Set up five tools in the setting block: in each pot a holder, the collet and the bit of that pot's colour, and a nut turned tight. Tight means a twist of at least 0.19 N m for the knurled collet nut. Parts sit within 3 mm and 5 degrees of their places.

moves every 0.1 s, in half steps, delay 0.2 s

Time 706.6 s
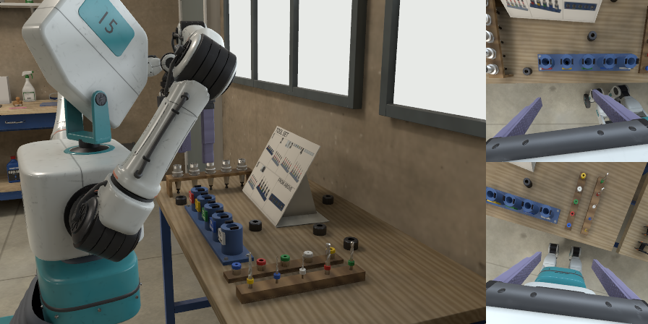C514 R477561518500600500546500411128e490508445 L448579623500600500546500411128e377528604

hold
R500496500 L500496500
R500486500e500486500 L500486500e500486500
R500474500e500472500 L500474500e500472500
R500464500e500462500 L500464500e500462500
R500454500e500460500 L500454500e502458499
R500448500e498458501 L500448500e503454498
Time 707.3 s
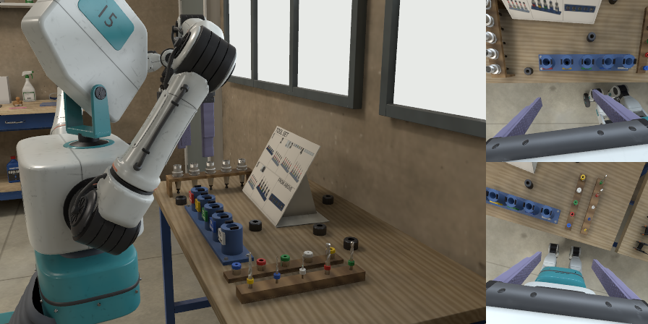C514 R477557518500600500546500411128e490505445 L448575623500600500546500411128e378525604

R500454500e498458501 L500454500e502458499
R500460500e500460500 L500460500e500460500
R500462500e500460500 L500462500e500460500
R500462500e500460500 L500460500e500460500
R500460500e500460500 L500460500e500460500
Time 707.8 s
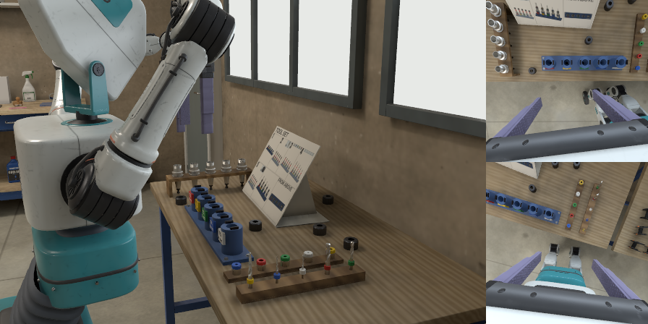C514 R477544518500600500546500411128e490493445 L448562623500600500546500411128e378513604

R500460500e500460500 L500462500e500460500
R500462500e500460500 L500462500e498462501
R500462500e500460500 L500462500e498462501
R500460500e500460500 L500460500e500460500
R500458500e500460500 L500460500e500460500
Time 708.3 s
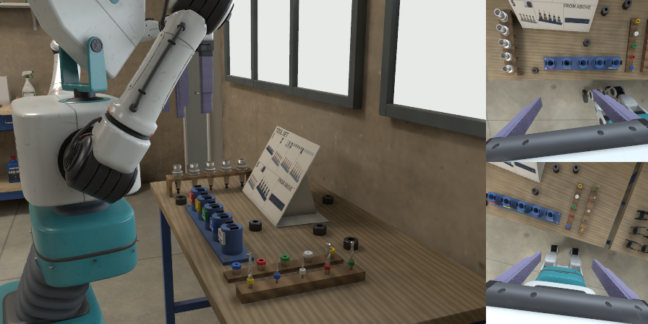C514 R477533518500600500546500411128e490482445 L448550623500600500546500411128e378502604

R500462500e502460499 L500462500e500460500
R500472500e503462498 L500470500e497464502
R500484500e503472498 L500482500e497476502
hold
hold
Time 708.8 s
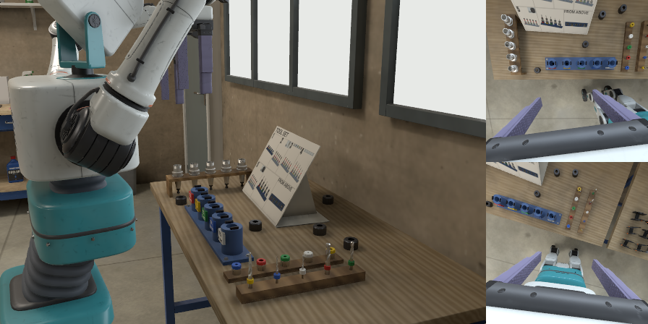C514 R477523518500600500546500411128e490471445 L448541623500600500546500411128e378491604

hold
L500498500
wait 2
L498498501
L495496504500496497500
L490496507499494496500
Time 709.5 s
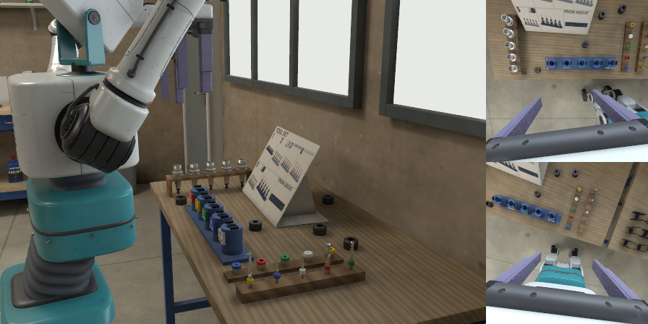C514 R477523518500600500546500411128e490469445 L448541623500600500546500411128e377490604

L487494510499492496500
L484494512498488494500e478506497
L481492515500486493500e472508496
L476492515498484491500e469514499
L475494517497484490500e464520499
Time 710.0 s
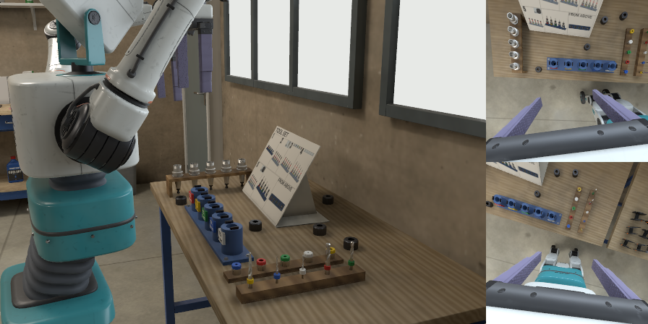C514 R477523518500600500546500411128e490469445 L445539625504600499552498414128e373491604

L475496517496482488500e463524501
L474496515496480488500e463528501
L475498514493480488500e463532501
L477502513492480486500e464538502
L481504512491480484500e468542504
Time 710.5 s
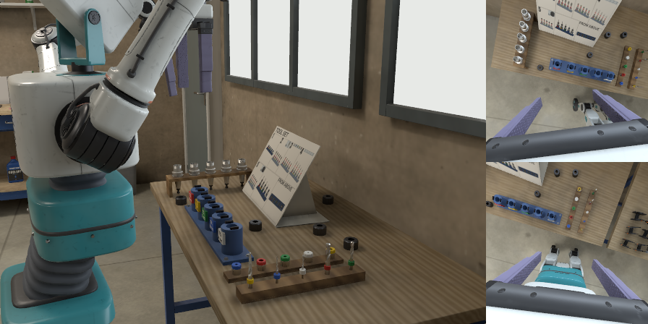C514 R477523518500600500546500411128e490469445 L439538629515599498565489425128e363498604

L487506510489482486500e474544505
L494508505488482484500e478548507
L500510500488484484500
L507510500486486485500
L516508495486488485500
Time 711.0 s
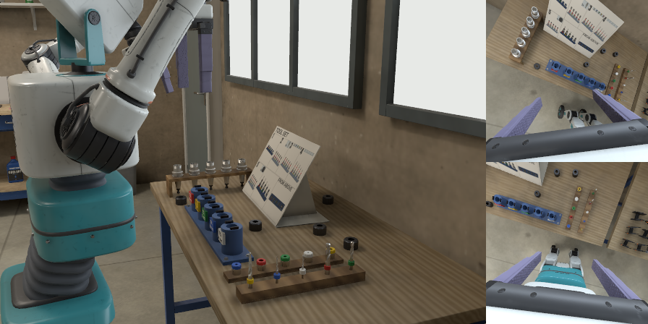C514 R477523518500600500546500411128e490469445 L434539632531595493574471440128e355510606

L524506489486492485500e506550515
L532502486488494487500e517550520
L538500484488496487500e524546522
L541502479487496490500e529540521
L545522473488496501500e539536521
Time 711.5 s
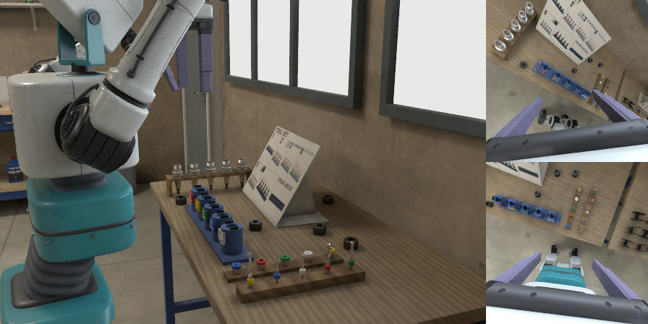C514 R477523518500600500546500411128e490469445 L440541630546588485574453453128e355525610

Re500498500 L544552472488496514500e546530521
L542566473490498520500e549524521
Re500500500 L538564471494498522500e548514517
L533562467498498524500e545508516
L531550469503498523500e546504515
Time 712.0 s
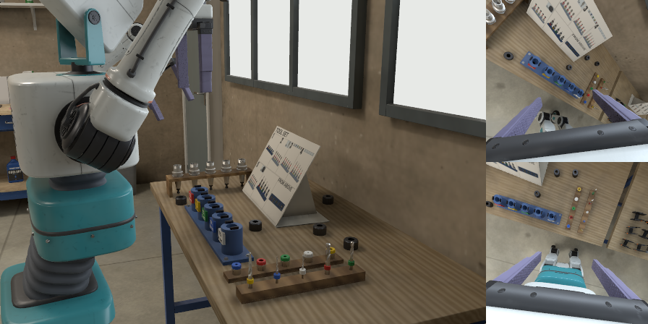C514 R477523518500600500546500411128e490469445 L452550623542588477578452461128e366534615

Re502500499 L528546471504498522500e547496512
L525540473507498522500e544494512
L522532476510500520500e542490506
Re500502500 L517528480510500517500e536486505
L514524485512498516500e534486502
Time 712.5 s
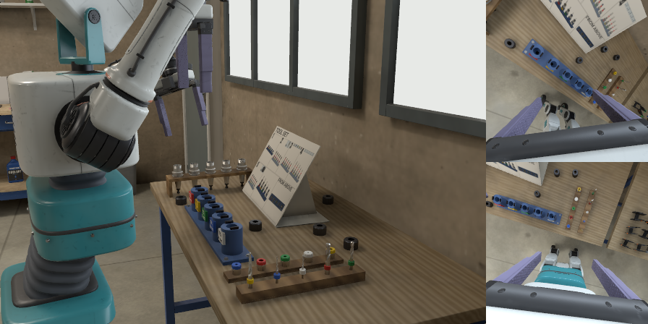C514 R477523518500600500546500411128e490469445 L460564615522595480588472462128e380535619

L512518489514498515500e530488503
L508514491512498513500e526482501
L507512492510498510500e523484500
L505510496510498507500e520490500
L503508498510498507500e517490500
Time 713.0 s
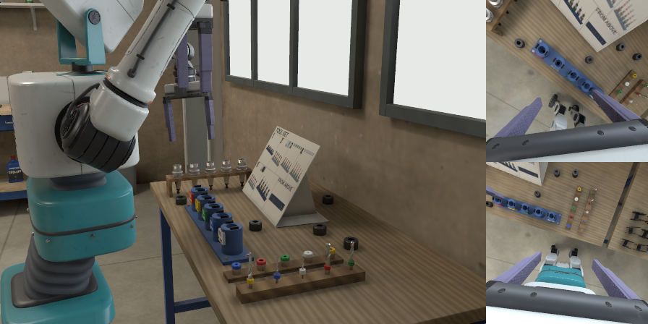C514 R477523518500600500546500411128e490469445 L464570611507599491592491461128e389530620

L502504499508500507500e514488499
L502502499505500504500
hold
L500502500
hold
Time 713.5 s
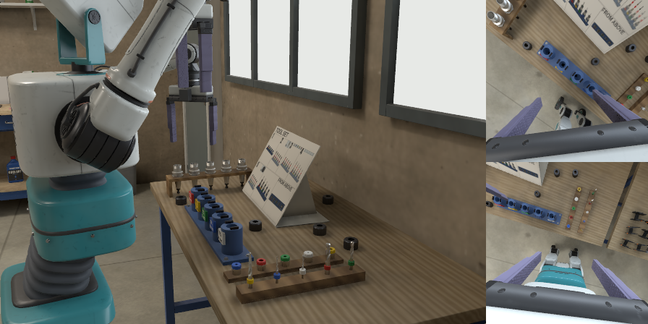C514 R477523518500600500546500411128e490469445 L465572610500600500592500462128e393528620

hold
hold
Re514510505
Re531524511 L500500500501500502500
Re538534517
Re539536521
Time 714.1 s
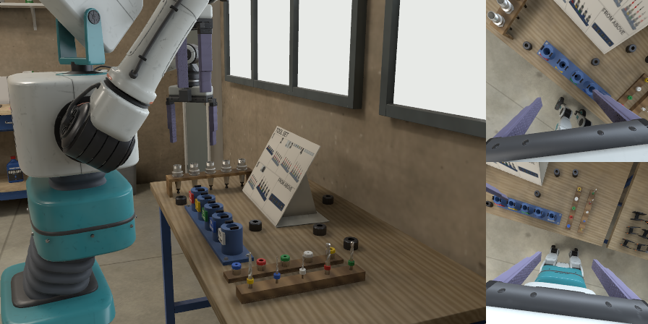C514 R477523518500600500546500411128e492470445 L465572610500600500592500462128e393528620

Re538538524
Re533536523
hold
hold
hold
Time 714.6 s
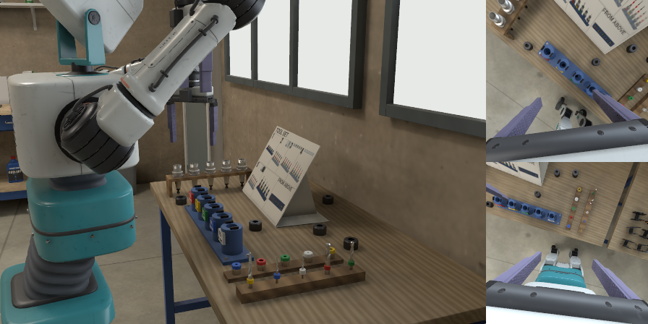C514 R477523518500600500546500411128e502480451 L465572610500600500592500462128e394528620

hold
B500500504
B500500511
B500500520
L498500501 B500500528
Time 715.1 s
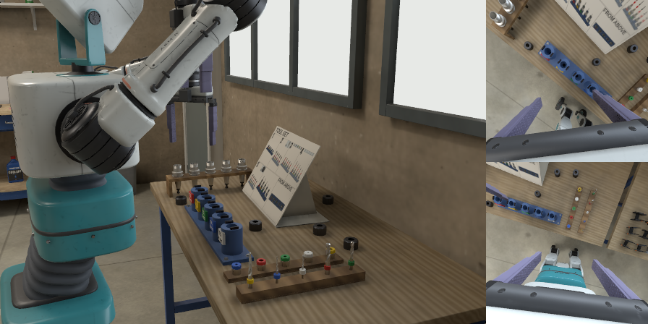C514 R477523518500600500547500412128e502480452 L464572611500600500593500462128e393528620

B500500536
L498500501 B500500542
B500500549
L498500501 B500500555
R498500501 B500500561
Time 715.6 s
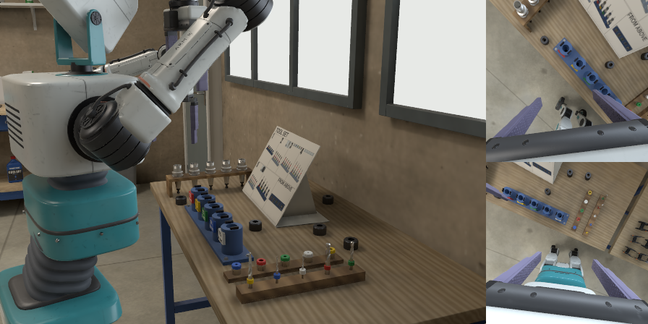C514 R472523527500600500558500419128e505480463 L446572617500600500597500475128e377528617

B500500566
B500500571
L497500499 B500500574
B500500577
B500500579
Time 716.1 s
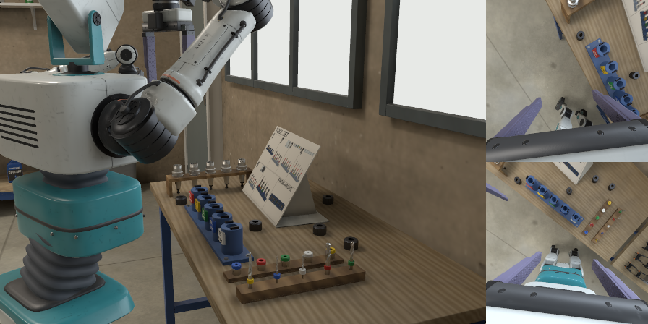C514 R459523541500600500577500436128e507480487 L411572622500600500600500500128e346528605

B500500580
B500500580
B500500580
B500500579
B500500577
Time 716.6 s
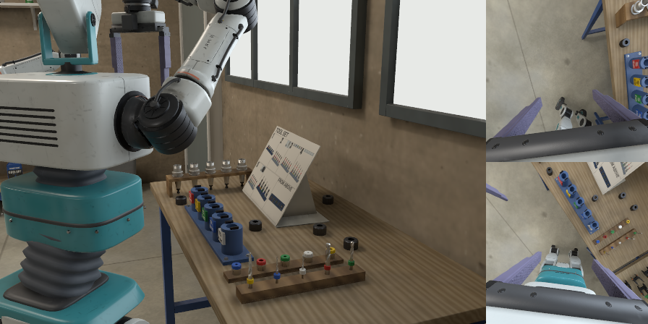C514 R439523553500600500593500462128e502480516 L369572615500600500595500531128e312528580

B500500574
R500500500 B500500570
B500500566
B500500561
B500500555
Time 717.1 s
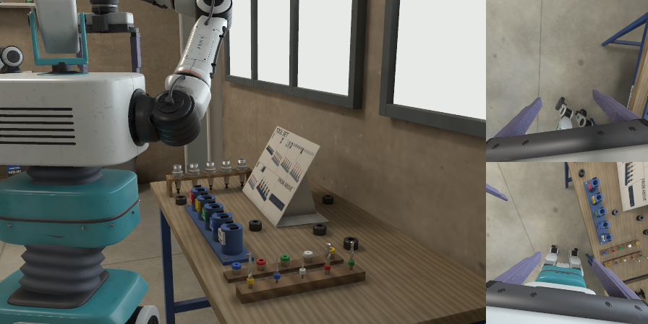C514 R417523559500600500600500490128e488480541 L332572598500600500583500556128e288528547

L502500501 B500500548
B500500542
R502500501 B500500535
B500500527
L502500501 B500500519
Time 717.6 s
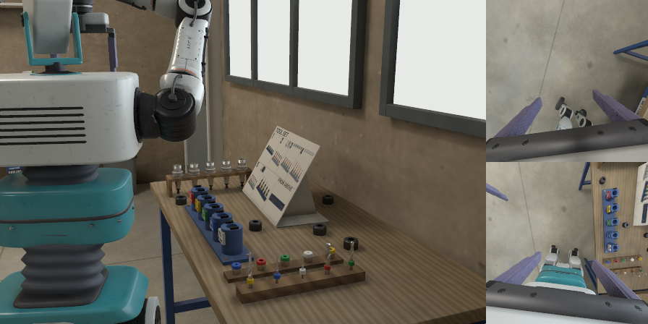C514 R403523559500600500600500510128e474480556 L312572581500600500570500571128e277528521

B500500511
L501500503 B501500504
B507500500
R502500501 B516500500
L501502503 B526500500
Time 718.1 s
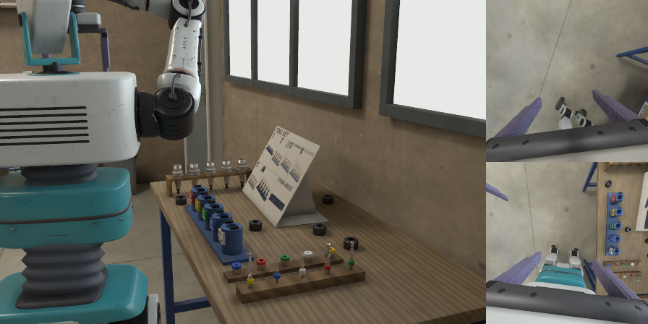C514 R399523559500600500599500515128e470480560 L307572577500600500566500575128e275528513

B536500500
B544500500
B551500500
B557500500
B561500500
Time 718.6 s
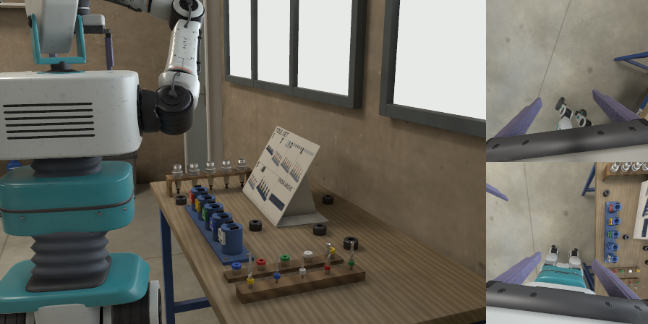C514 R396523577500600500599500515128e468480576 L305572595500600500566500575128e273528529

B564500500
B566500500
B566500500
B564500500
B561500500
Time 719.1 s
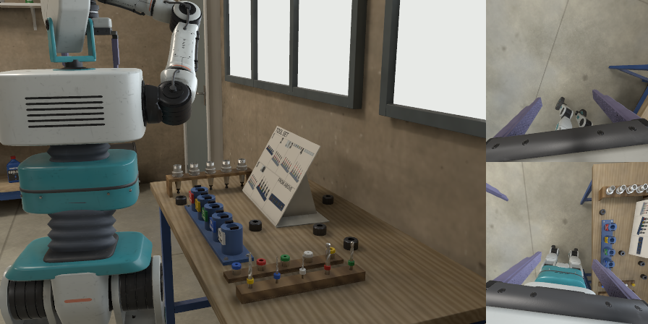C514 R391523612500600500599500515128e463480610 L299572630500600500566500575128e268528563

B557500500
B552500500
B544500500
B536500500
B527500500
